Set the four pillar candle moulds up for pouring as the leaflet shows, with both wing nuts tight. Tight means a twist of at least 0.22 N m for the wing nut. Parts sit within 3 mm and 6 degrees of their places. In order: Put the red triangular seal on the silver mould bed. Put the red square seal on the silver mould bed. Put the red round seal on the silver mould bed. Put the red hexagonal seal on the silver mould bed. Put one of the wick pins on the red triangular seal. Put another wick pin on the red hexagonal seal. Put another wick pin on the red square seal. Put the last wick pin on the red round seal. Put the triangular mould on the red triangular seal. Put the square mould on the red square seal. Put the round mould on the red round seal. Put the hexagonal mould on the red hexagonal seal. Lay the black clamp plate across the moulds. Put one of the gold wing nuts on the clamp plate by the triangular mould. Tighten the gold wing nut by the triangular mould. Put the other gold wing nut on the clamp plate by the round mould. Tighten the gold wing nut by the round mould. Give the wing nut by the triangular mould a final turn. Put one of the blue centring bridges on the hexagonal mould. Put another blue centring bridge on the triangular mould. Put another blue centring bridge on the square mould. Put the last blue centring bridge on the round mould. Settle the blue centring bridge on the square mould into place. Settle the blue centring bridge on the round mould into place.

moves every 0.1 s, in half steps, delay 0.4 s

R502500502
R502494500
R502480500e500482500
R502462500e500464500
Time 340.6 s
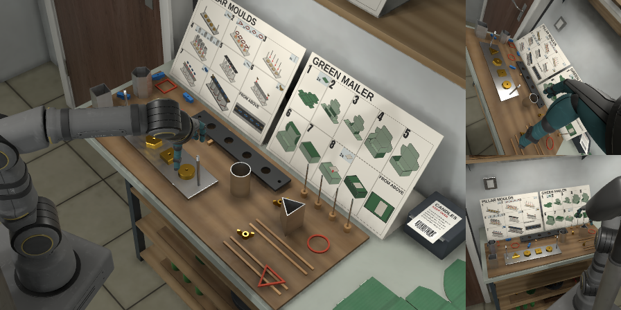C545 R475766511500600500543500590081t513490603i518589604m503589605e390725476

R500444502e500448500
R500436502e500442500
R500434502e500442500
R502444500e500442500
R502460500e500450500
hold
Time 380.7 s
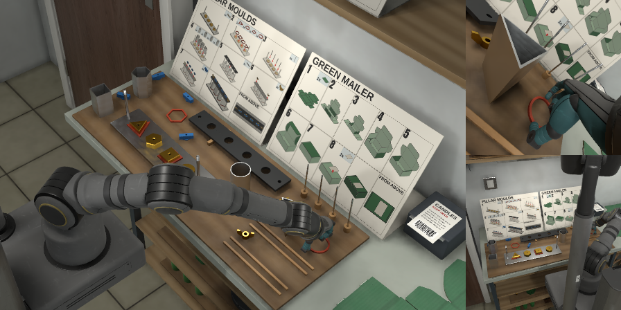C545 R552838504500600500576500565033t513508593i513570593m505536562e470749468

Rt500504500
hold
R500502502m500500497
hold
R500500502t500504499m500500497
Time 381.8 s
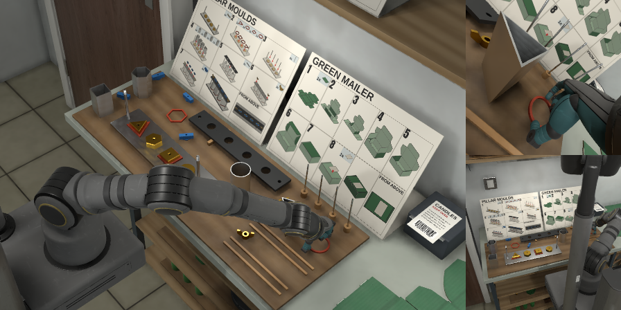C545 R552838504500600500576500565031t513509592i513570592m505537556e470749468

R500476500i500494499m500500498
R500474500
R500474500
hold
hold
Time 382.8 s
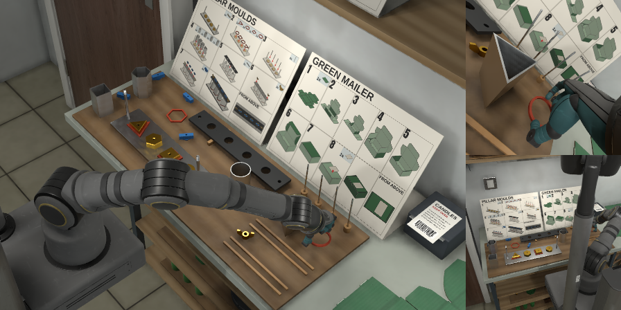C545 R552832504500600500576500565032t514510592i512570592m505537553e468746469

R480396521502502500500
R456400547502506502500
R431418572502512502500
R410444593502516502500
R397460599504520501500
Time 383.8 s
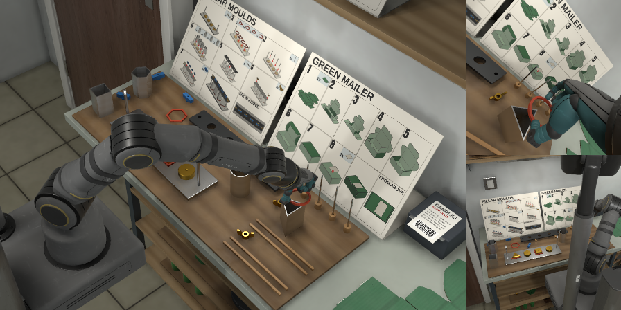C545 R535809522500600502582499557032t514510592i512570592m505537553e451723480

R379474581504526501500
R378474577506526501500
R372474578506526501500
R368474574506526501500
R367474571504524499500
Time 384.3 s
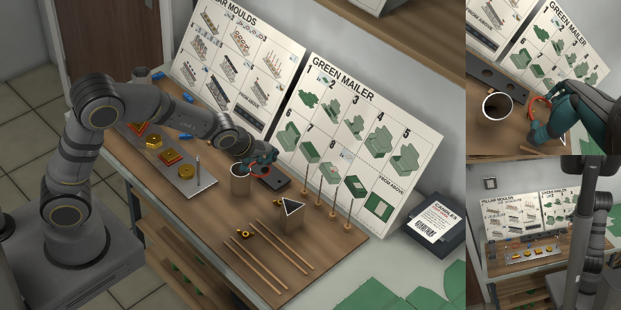C545 R511805539500600503591499541031t514510592i512570592m505537553e432714494

R368490565504522499500
R371512560504520499500
R393552547504516499500
R423592534
R454618519502506500500t499504500i501494498e537518581
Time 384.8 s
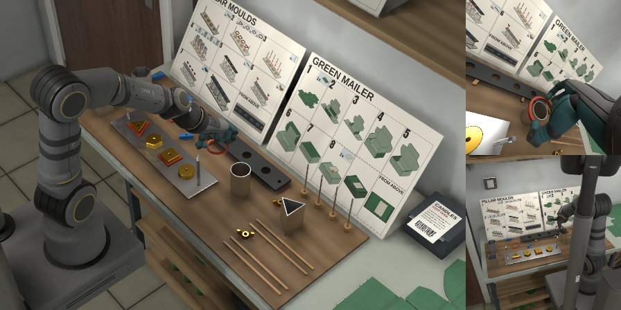C545 R485801554501600506597498526031t514510592i513570592m505537553e418711492

R478626511
R489612502
R496590501
R498560500
hold
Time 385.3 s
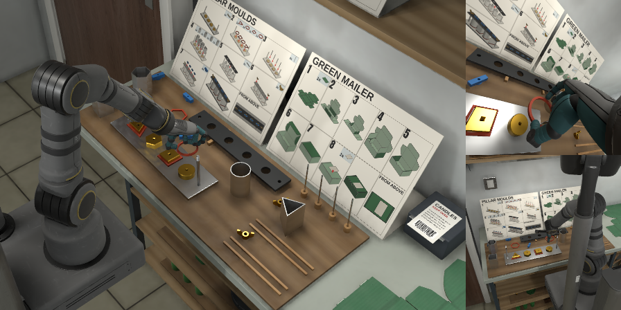C545 R470817560502600507598496519032t513509592i513569592m505537553e421713502

hold
hold
hold
hold
hold
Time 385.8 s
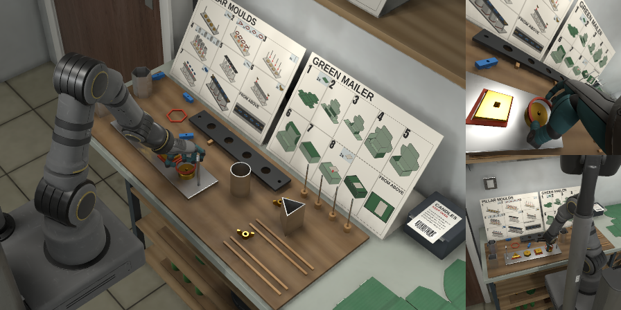C545 R470829561502600508598497519032t513509592i513569592m505537553e426717512

hold
R502500498
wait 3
R505502497505500505500
R507506497511500510500
R507508497513500510500
R505508497
R502510498
R500510498
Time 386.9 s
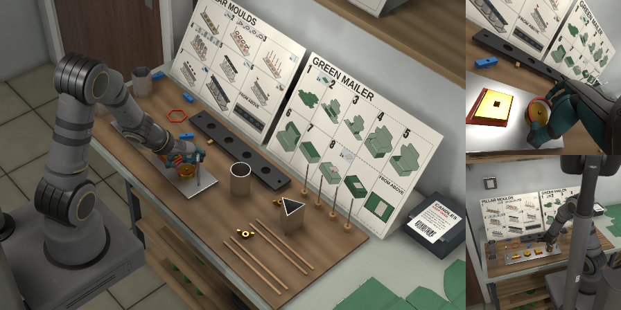C545 R470829560501600509598498519032t513509592i513569592m505537553e426717511

R500512498
R500512500
R502514500
R502514500
R502514498
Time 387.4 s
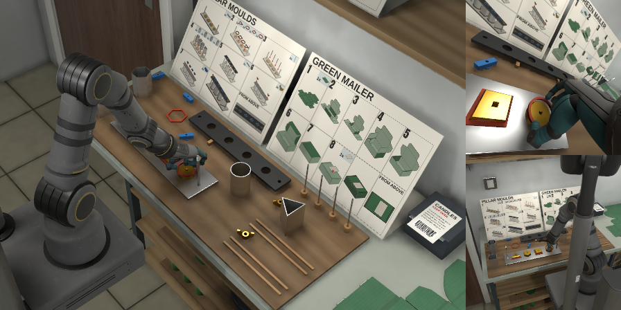C545 R470831560497599514598500519032t513509592i513569592m505537553e427717512

R500512498
R502510500
R502506500
hold
hold
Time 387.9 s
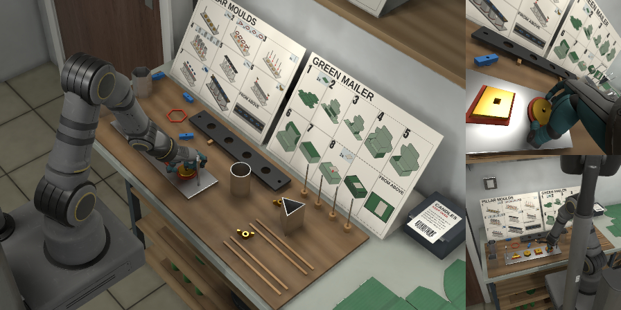C545 R470834560497599514598500519032t513509592i513569592m505537553e429718514

hold
Rt500503500i500498500
Rt499500500i500499500
Rt500499501i500501501
Rt500498502i500502502
Rt501497504i500503504
Rt500497503i500503504
Rt500493507i500506507m500499504
Rm500499506
Rt499493505i500505504m500499507
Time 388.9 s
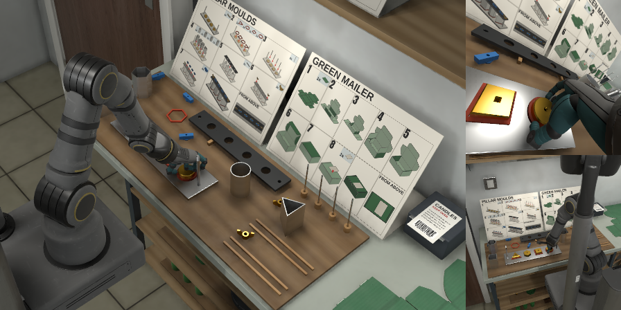C545 R470835560497599514598500519035t513507594i513571594m505537553e429719514

Rt498493503i500503502m500500505
R496510501498500500500t498493501m500500504
R496510499t497492501
R496508499t497492500
R496506499t497492499
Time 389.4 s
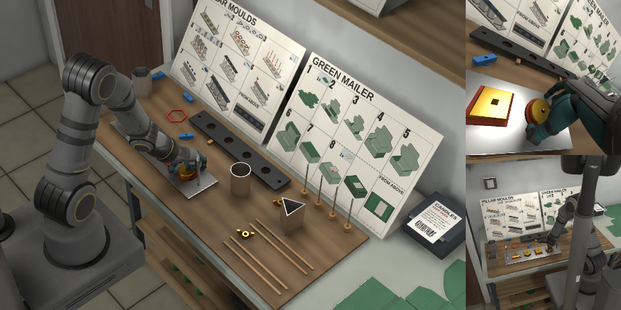C545 R471833560496599514598501518039t514505600i513578601m505536560e429718514

R496502499t496492499
R498496502t497493499i500499500
R500486502t499496499
R500476500t501500499i500497499
R500468500t502503500i500499499
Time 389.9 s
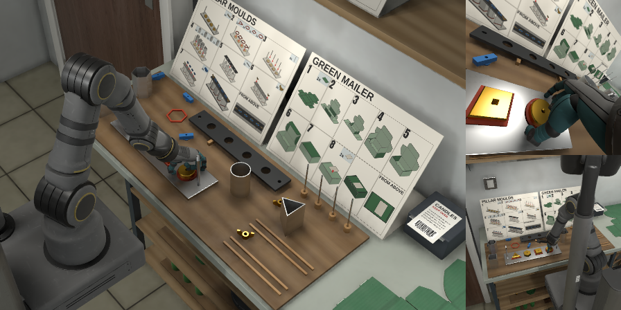C545 R471833560497599513598501518046t512500600i513580602m505536562e429718513

R500462498t502504500
R500462510
R497462532500496500500
R492468560498492500500
R485474589494488499500
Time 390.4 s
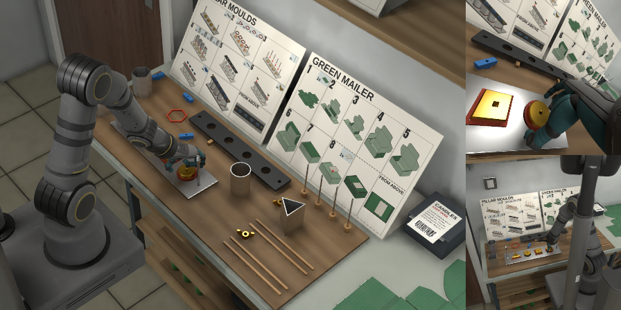C545 R470829560497599513598501518045t512499600i513578601m505536562e426716510

R482488609492484499500
R478502624492480499500
R476514632490478498500
R476520636490476496500
R475522638490476496500
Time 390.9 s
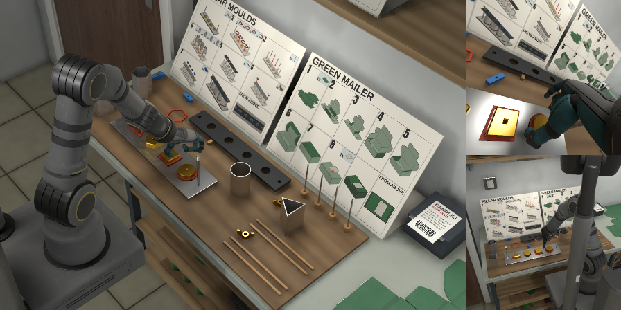C545 R468823572497599511597500524044t513501600i513578601m505536562e425717512

R478522636492476497500
R478524632493478495500
R480526622495480495500
R483528605497484495500
R486526583498488498500
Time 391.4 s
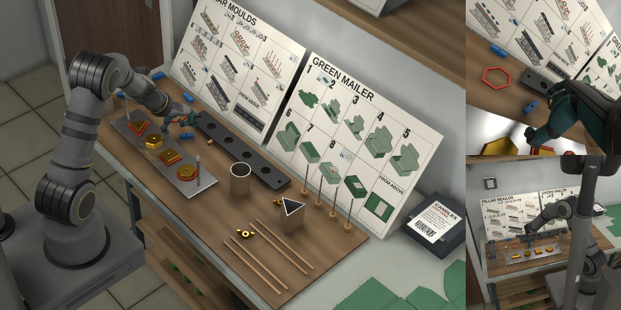C545 R464827598498600503592501538044t513501600i513578601m505536562e430727527

R491520557
hold
hold
R501500504
hold
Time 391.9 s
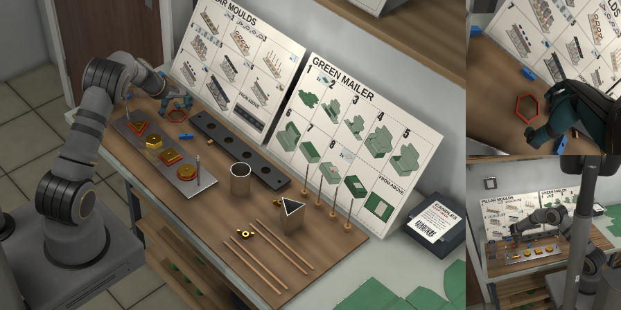C545 R460832618500600499588501547044t513501600i513578601m505536562e432740538

R502500500500500500500
hold
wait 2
R500506500t500503499i500499500
R500512500t500508500i500492500
R500518500t500502498i500498497
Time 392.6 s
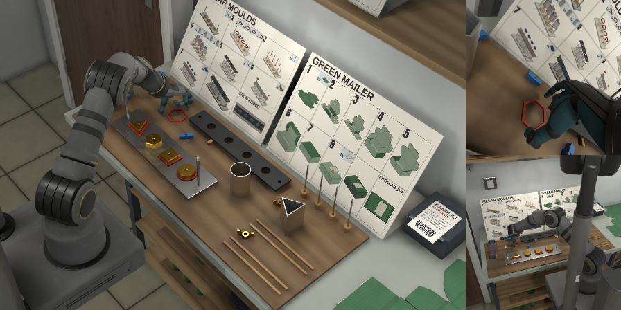C545 R460833620500600499588501548044t513501600i513578601m505536562e432742539

R502518498t500506500i500494500
R502516498t501513499i501488499m500500498
R502514498t500501500i500499500m500501500
R502510498500500498500t500504499i500495498m500500499
Rt500502500m500500497
Rt500501500i500499499m500500497
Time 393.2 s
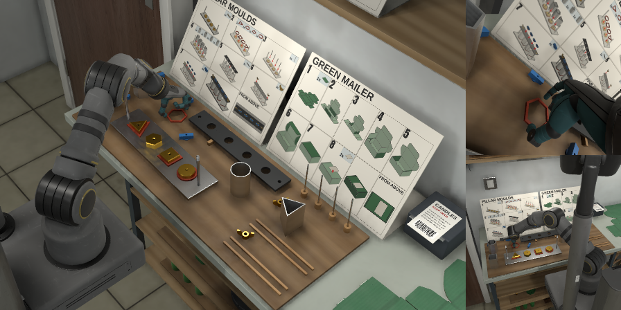C545 R460835620500600499588501548035t513507599i513572600m505536562e431744540

Rt500501500i500499500
R502508498500500500500t500502500i500498500m500500497
hold
Rt500501500
Ri501499500m500500498
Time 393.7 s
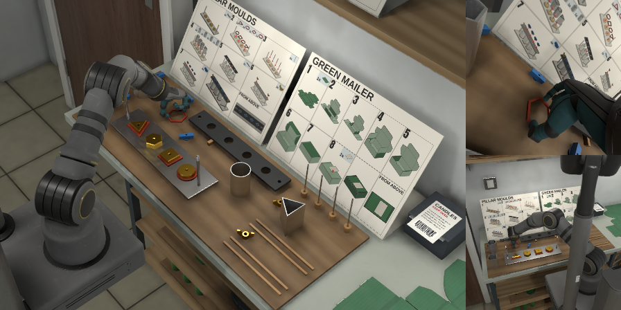C545 R460836620500600500588500548028t513512598i513568598m505537558e431744541

R502506498t500499500i501500500m500500498
R502496498i500501500m500500498
R502486498t500498500i500502500m500501498
R500476498i500503500m500501499
R500470498t500493500i500507500m500500505
R500478498
R502504498m500500505
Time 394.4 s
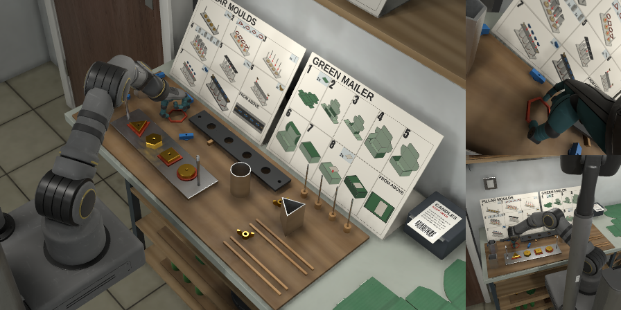C545 R460836620500600500588500548030t513510598i513568598m505537554e431744541

Rm500500505
hold
hold
hold
R500492498
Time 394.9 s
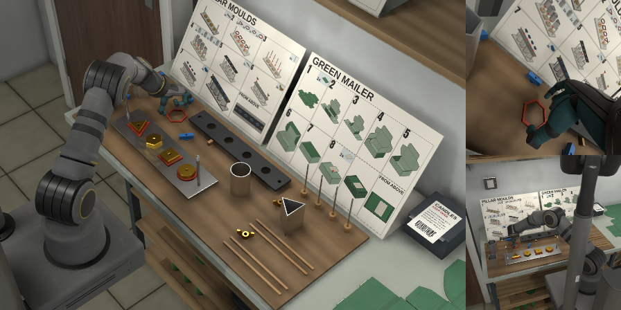C545 R460834620500600500588500548040t513503598i513575598m505537559e431743540

R500486498
hold
hold
hold
hold
R502504500
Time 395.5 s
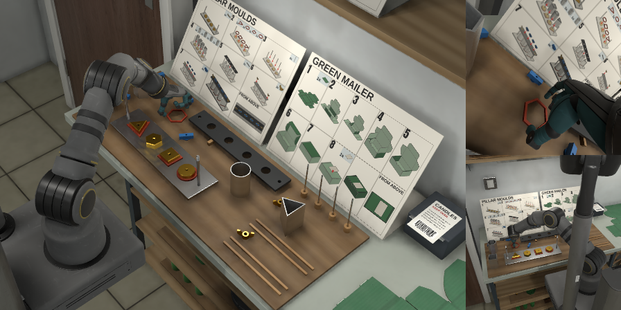C545 R460833620500600500588500548040t513503598i513575598m505537562e431742540

R502512500
R502516500
R500518498
R500516498
R500514498
R502510498
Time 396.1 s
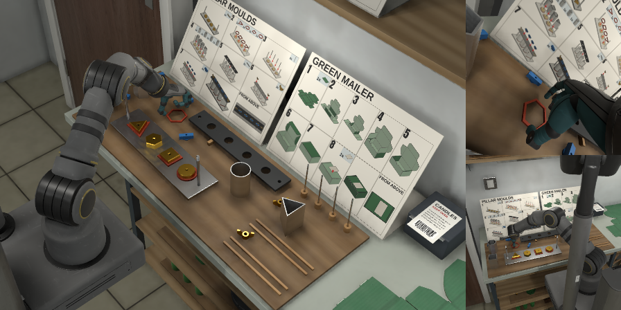C545 R460834620500600500588500548040t513503598i513575598m505537562e431743540

hold
hold
hold
hold
R500502500t500505494i500496494
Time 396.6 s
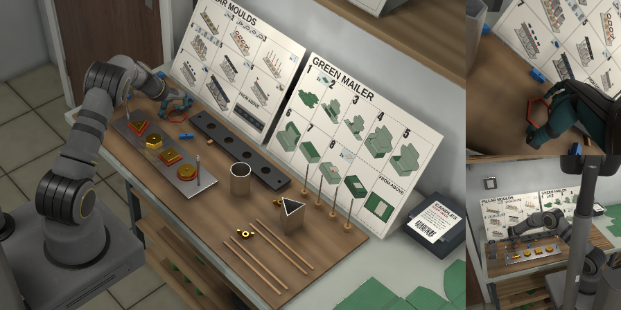C545 R460837620500600500588500548040t513503598i513575598m505537562e431744541

R500506500
R500508500t500505494i500496494
R502508498t500504497i500496498
Rt500505498i500495499
Rt500503500i500498500
Ri500498499
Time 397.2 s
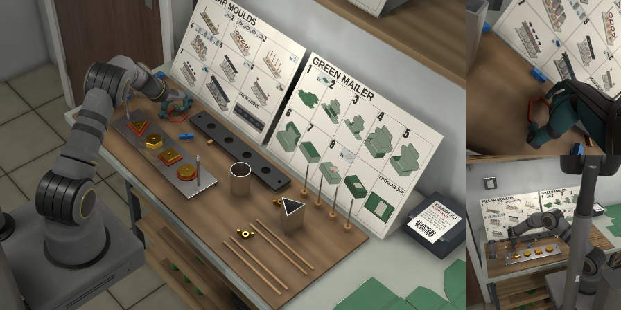C545 R460838620500600500588500548033t513508592i513570592m505537562e431745541

Rt500504500i501495499m500500497
hold
hold
Rm500500497
R500500498t499504500i500495499
Rm500500497
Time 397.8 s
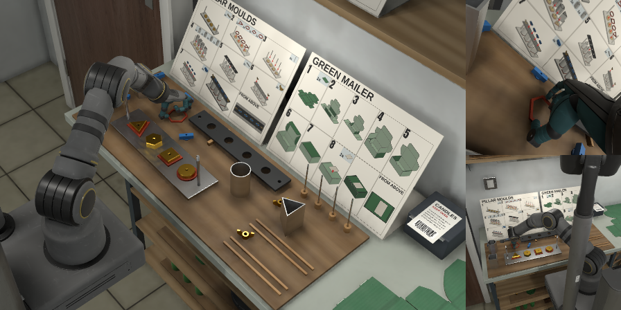C545 R460838620500600500588500548030t513510591i513569591m505537560e431745541

R500498498
R502496498m500500498
R502492498
R502488498m500500498
R500484500
R500480500
R500476500m500501499
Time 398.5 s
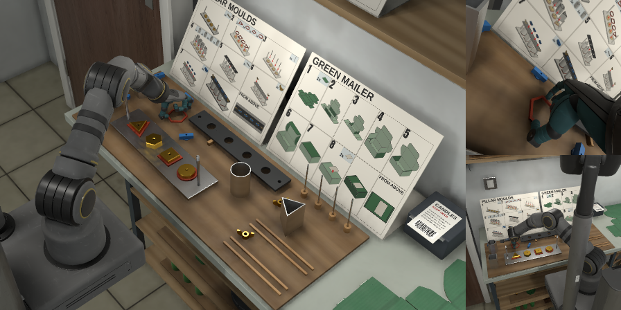C545 R460838620500600499588500548030t513510591i513569591m505537555e431745541

R502474498
R502474498
R502480498
hold
hold
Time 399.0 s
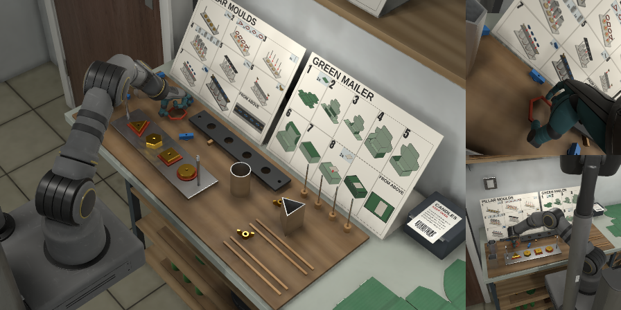C545 R460834620500600500588500548031t513510592i513569591m505537554e431743540

hold
hold
R495490481502504502500
R486482463502510502500
R474470437504518503500
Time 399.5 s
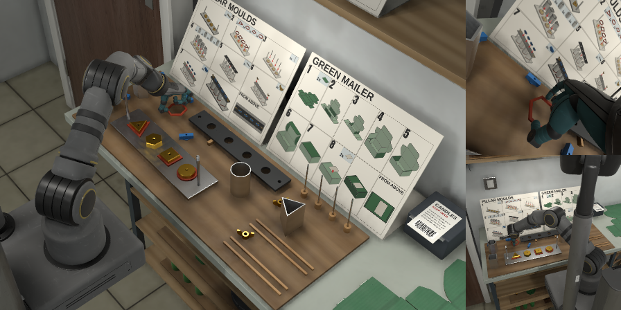C545 R460832620500600500588500548031t513510592i513569591m505538553e431742539

R465462419506526503500
R457460402508534503500
R453466391507538505500
R455486393505538505500
R459510402506532503500
R468526424504524503500e485482481
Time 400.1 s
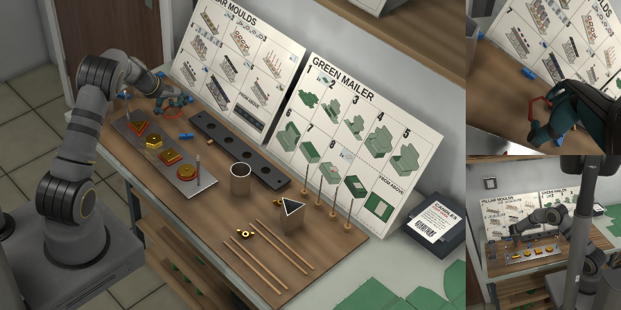C545 R456827611499600502592500539031t513510592i513569591m505538553e426732533

R477530443502516502500
R487522466500510502500
hold
R497504491
hold
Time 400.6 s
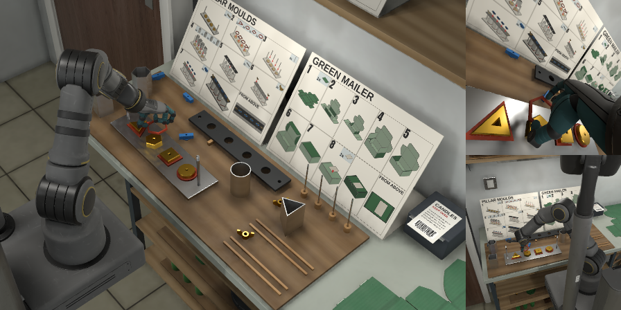C545 R447827593498600508598501519031t513510592i513569591m505538553e421724526

hold
hold
R502502500502500500500
R502504500504500501500
R502508500
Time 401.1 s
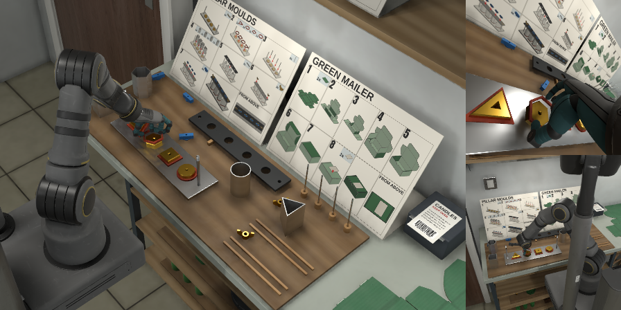C545 R446829589497600507599502516031t513510592i513569591m505538553e421724526

R502508498504500501500
R502510498
R502510498
R502512500t501505499m500500499
R502512500
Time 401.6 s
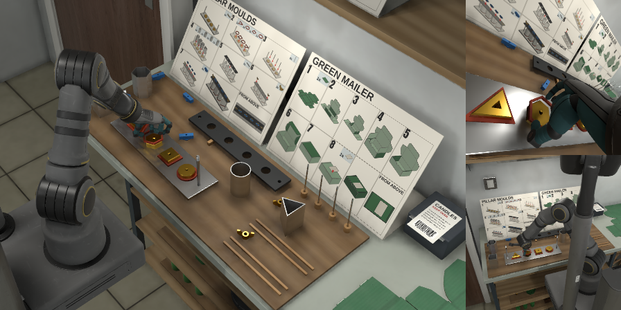C545 R446830590497600509599501516031t513510592i513569591m505538553e421724526

R502514500
R502514500
R502514498
R502514498
R502514498
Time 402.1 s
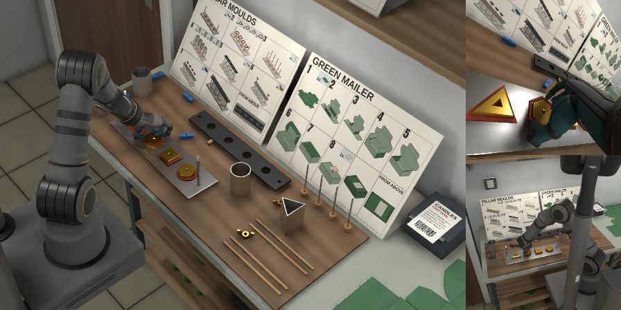C545 R446832590497600510599501516031t513510591i513569591m505538552e421726528

hold
hold
hold
R502498500
R502484500
R502482500
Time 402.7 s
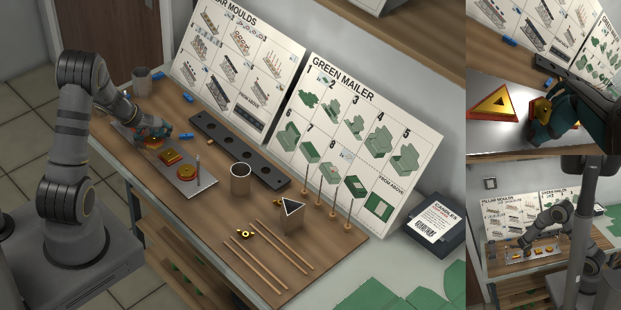C545 R446833590497599510599501516031t513510591i513570590m505538552e421726528

hold
hold
R502496498
hold
hold
R503496496514498500500
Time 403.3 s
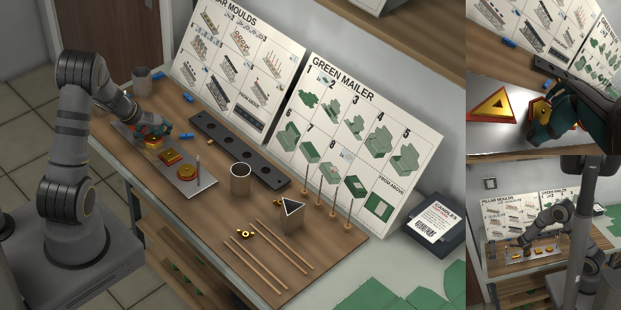C545 R446831590497599510599501516031t514510591i513569591m505538552e421725527

R503494494528498503500
R503494492538496504500
R503494492539496506500
R501500494529498507500
R499504496
R498508498
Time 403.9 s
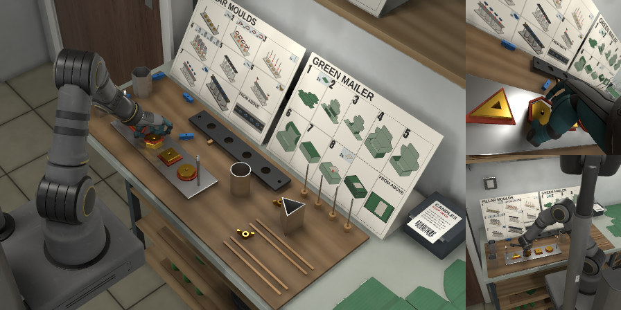C545 R446830590497598518599500517031t514510591i513569591m505538552e419723525

R500510498
R502512498
R502512498t499504499i501495500
R502512498
R502514500
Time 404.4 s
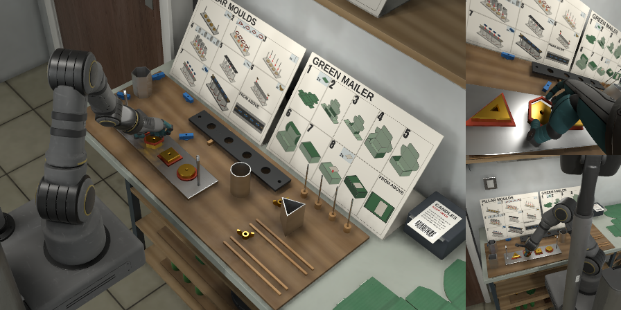C545 R446831589494594533598500518031t514510591i513569591m505538552e419722524

R502514498
R502514498
hold
hold
hold
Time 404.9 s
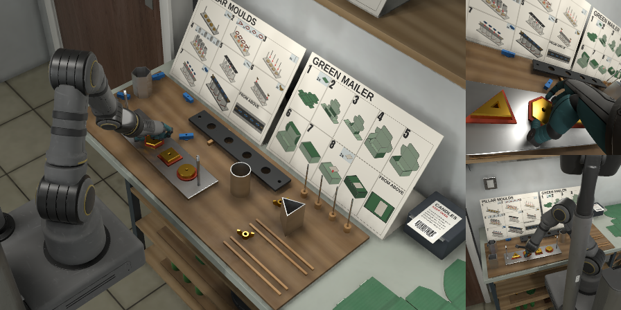C545 R446833589494594533598500518031t514511591i513570592m505538552e419724526

hold
Rt499502500i500497500
Rt499500500i500499500
Rt500499500i500501501
Rt500498500i500502502
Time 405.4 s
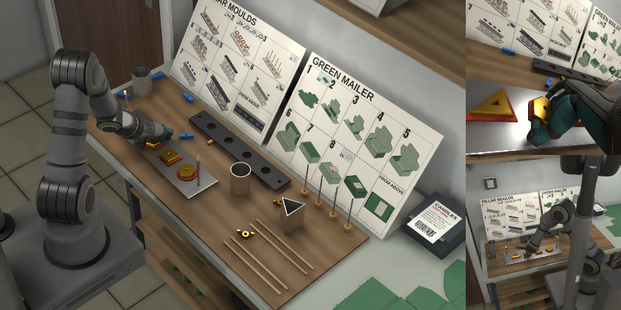C545 R446834589494594533598500518031t514511591i513570592m505538552e419724526

Rt500497501i500503504
Rt500496502i500504504
Rt500493507i500506507m500498503
Rm500499507
R502504500i500506505m500500506
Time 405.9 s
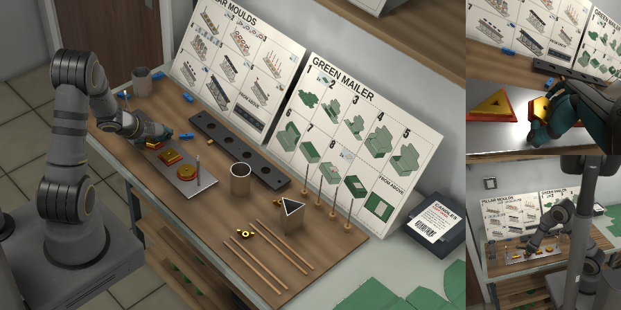C545 R446835589494594533598500518034t513508592i513572595m505538552e419724526

Ri499508503m500500505
Rt499500501i499509502m500500504
R502510502i499510501
R504508503i499510500m500500502
R504506501i499510499
R504502501i499509499m500500501
